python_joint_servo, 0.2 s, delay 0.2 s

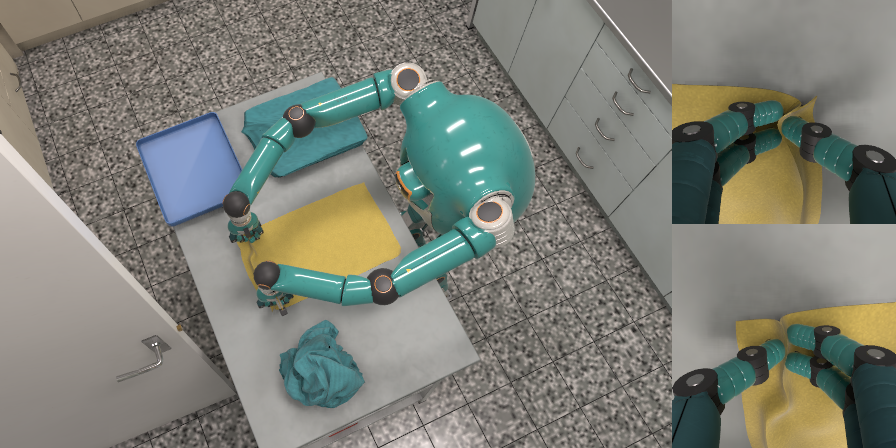R joints 97 32 -72 50 -94 85 37, 631 -120 15, 0 0 -100, -100 0 0, 0, tips 0 -7 143, 12 10 144, -12 8 144. L joints 95 28 -65 47 -100 89 37, 631 102 15, 0 0 -100, 100 0 0, 0, tips 0 7 142, 12 -9 144, -12 -9 144. Torso joints 448. Base. Camera 683 668 1794, -16 -37 -92, -91 42 -1
right.servo_j([1.685, 0.562, -1.260, 0.866, -1.638, 1.490, 0.652])
right.gripper.move(0.000)
right.move_thumb(0.000, -0.007, 0.143)
right.move_index(0.012, 0.010, 0.144)
right.move_middle(-0.012, 0.008, 0.144)
left.servo_j([1.656, 0.495, -1.139, 0.820, -1.751, 1.547, 0.648])
left.gripper.move(0.000)
left.move_thumb(0.000, 0.007, 0.142)
left.move_index(0.012, -0.009, 0.144)
left.move_middle(-0.012, -0.009, 0.144)
torso.move(0.448)
base.move(0.000, 0.000, 0.000)

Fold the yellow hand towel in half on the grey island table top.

right.servo_j([1.684, 0.560, -1.261, 0.863, -1.639, 1.488, 0.649])
right.move_thumb(0.000, 0.002, 0.138)
right.move_index(0.012, 0.001, 0.141)
right.move_middle(-0.012, 0.001, 0.142)
left.servo_j([1.653, 0.493, -1.140, 0.816, -1.753, 1.543, 0.645])
left.move_thumb(0.000, -0.002, 0.138)
left.move_index(0.012, 0.000, 0.141)
left.move_middle(-0.012, 0.001, 0.141)
